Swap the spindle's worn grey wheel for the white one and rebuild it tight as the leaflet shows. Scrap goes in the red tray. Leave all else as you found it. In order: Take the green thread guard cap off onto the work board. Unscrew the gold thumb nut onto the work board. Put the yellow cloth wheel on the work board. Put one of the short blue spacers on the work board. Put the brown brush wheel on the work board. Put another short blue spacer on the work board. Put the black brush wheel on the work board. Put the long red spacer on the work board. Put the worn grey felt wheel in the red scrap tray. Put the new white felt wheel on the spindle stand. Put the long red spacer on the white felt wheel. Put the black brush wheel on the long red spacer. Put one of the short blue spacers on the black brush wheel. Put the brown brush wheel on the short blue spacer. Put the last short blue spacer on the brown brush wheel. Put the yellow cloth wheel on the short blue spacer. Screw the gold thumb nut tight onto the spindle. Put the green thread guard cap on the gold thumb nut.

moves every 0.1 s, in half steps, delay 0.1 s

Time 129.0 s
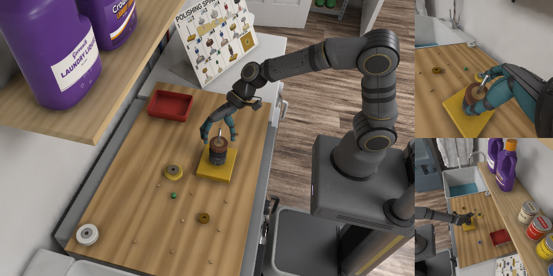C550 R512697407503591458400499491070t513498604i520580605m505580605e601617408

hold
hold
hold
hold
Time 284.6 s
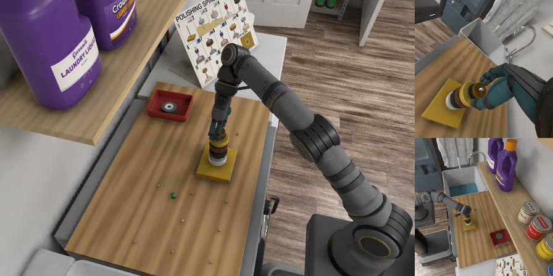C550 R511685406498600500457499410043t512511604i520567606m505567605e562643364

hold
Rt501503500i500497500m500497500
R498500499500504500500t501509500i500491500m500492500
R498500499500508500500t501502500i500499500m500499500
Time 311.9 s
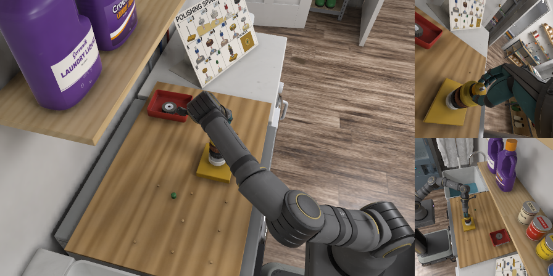C550 R514686404501600500558499581025t512520604i521558605m506557605e545650318

hold
hold
R502496501
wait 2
R502496501500504500500
R502496501500510500500
R502496501500530500500
R502498501500548500500
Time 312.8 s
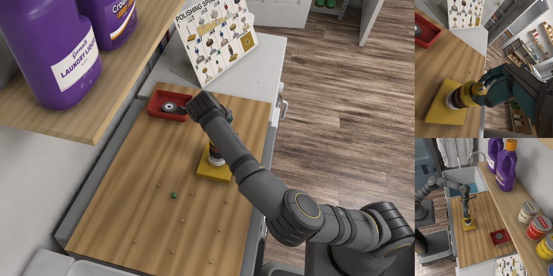C550 R514686404501600500561499579025t513520604i521558605m506557605e545650319

R502498501500544500500
hold
hold
R502498501500506500500
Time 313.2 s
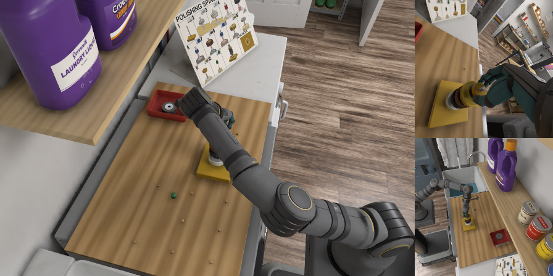C550 R513686404501600500576499565025t511520604i521557605m506557605e543652325

hold
hold
Ri498493498m499495498
hold
R502496501500504500500
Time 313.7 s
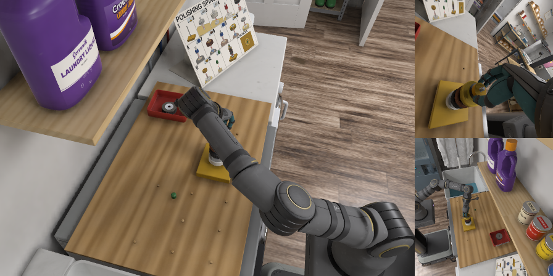C550 R513686404501600500577499564025t511520604i521557605m506557605e543653325

R502496501500510500500t505515496
R502496501500524500500
R502496501500538500500
R503496499500534500500
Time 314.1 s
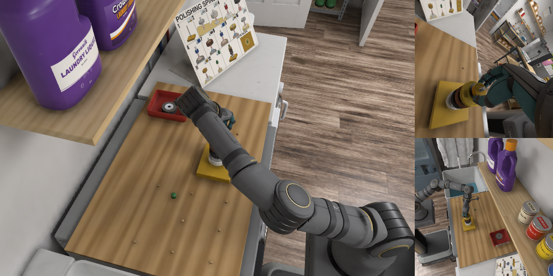C550 R513686404501600500580499561025t511520604i520557605m505557605e543653327

hold
hold
hold
hold
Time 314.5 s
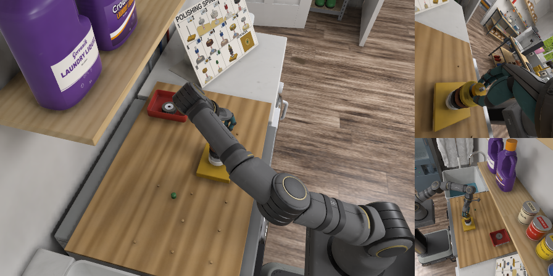C550 R513686404501600500587499549025t510520604i520557605m505558605e542654332

R502498501500502500500
Rt507515496m500494498
hold
Rt506511498i499494499m500496499
R502498501500498500500t502504500i500498500m500499500
R501500503500490500500t500499500i500501500m500501500
R501502503500466500500t500499500i500501500m500502500e500494459
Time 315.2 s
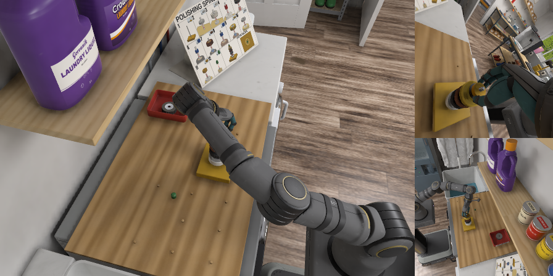C550 R513685404501600500587499549026t510519604i521557606m505558605e542655332

R501502503500436500500t500499500i500502500m500502500
R500500500500400500500t500498500i500503500m500503500
R502498501500376500500t501495500i500507500m500506500e544438392
R503498499500360500500t501494500i499508500m500507500
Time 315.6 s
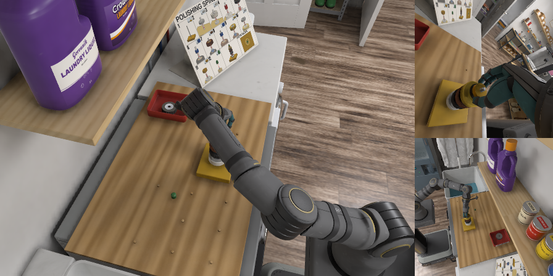C550 R513686404501600500564500577031t510517604i521560606m505560605e543652323

R503500499503360499500t502496500
R503504499503396499500
R501504498503440499500
R500504500503474499500
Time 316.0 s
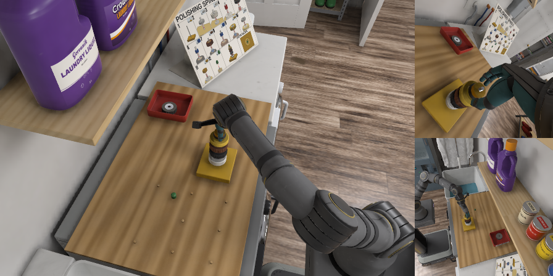C550 R514686405500600501502499600042t512512604i520567606m505567605e554638312

hold
R500500500
hold
hold
R498498499
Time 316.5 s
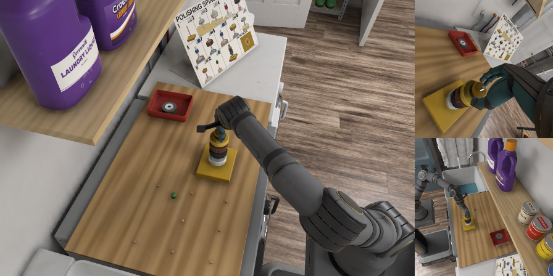C550 R514686405500600502495498600042t512512604i520567606m505567605e556635311

R496498500
hold
R497500501
hold
hold
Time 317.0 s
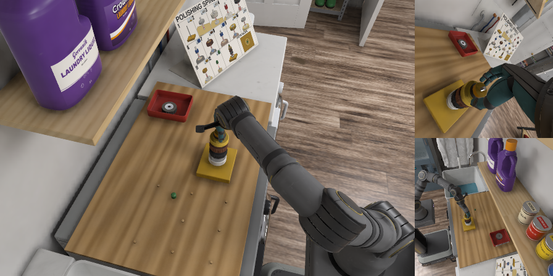C550 R514686405501600502495498600042t512512604i520567606m505567605e556635311

hold
hold
R500502500
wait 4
Rt501506500i500494500m500494500
Rt501512500i500489500m500489500
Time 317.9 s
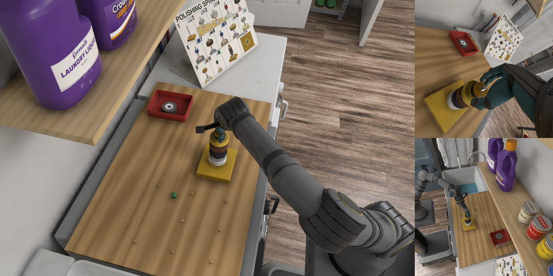C550 R514686404500600502495498600042t512512604i520567606m505567605e556635311

Rt501512500i500488500m500488500
Rt500504499i500497499m500498499
Rt501516495i499492497m500493496
Rt503532486i498484494m500485493
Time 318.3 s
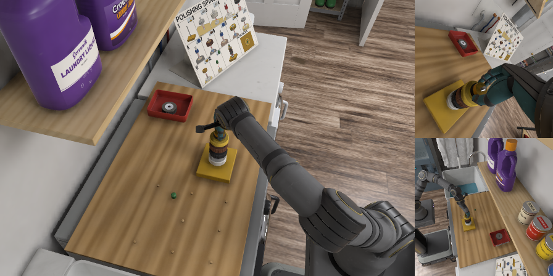C550 R514686405500600502495498600027t513520605i520559606m505559606e556635311

Rt505540478i497478492m499479490
Rt504533484i498482494m499483493
Rt503530487
Rt502528488i498483495m501483494
R501498503500508500500
R499498502500520500500
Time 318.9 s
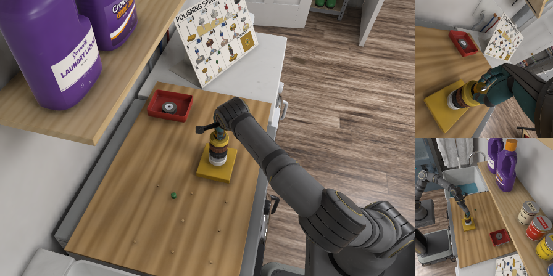C550 R514686404500600502495498600023t514523604i520558605m505559605e556635311

R499498502500524500500
R499498502500520500500
hold
Rt505531486m499482493
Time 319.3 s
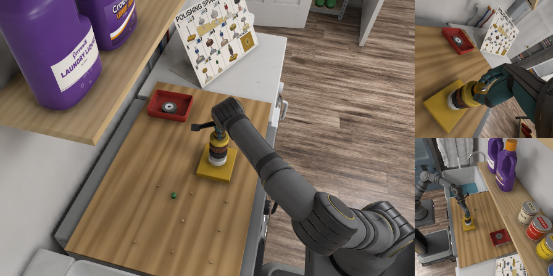C550 R513686404501600502506498600023t511522604i520557605m506559605e554638311

Rt506535482i497481493m499480491
Rt507539479i497479492m498478490
Rt508540477m498477489
Rt507537481i497481493m498479491
R502498501498502499500t508540477i496479492m499477489
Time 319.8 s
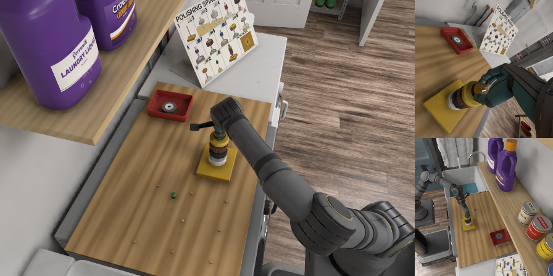C550 R513686404501600502507498600023t511523604i521557605m505559605e553639311

R500500500498514499500t507538479i497480492m498478490
R503500499500524500500
R503498499500524500500t508540477i497477491
Ri495478491
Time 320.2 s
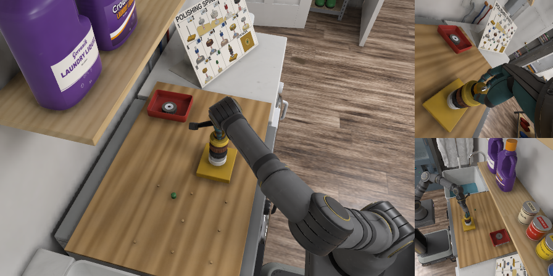C550 R513686404501600501511499599021t512523604i521557605m501557604e552640311

hold
hold
hold
R497500501500514500500
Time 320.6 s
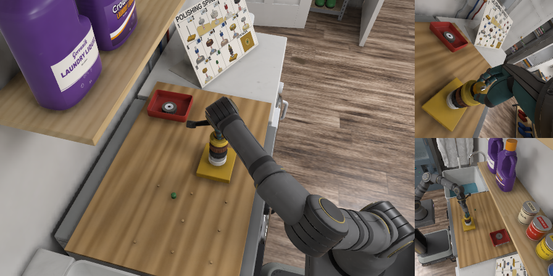C550 R514686404501600501519499598022t511523604i523557605m505558605e551642311

R497500501500524500500
R497500501500524500500
hold
Rt511540477i493478491m498478489
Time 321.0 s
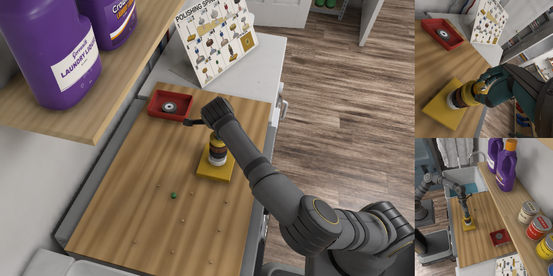C550 R514686404501600501529498596021t509524603i524556605m506559605e549644312

hold
hold
hold
R504498500500516500500
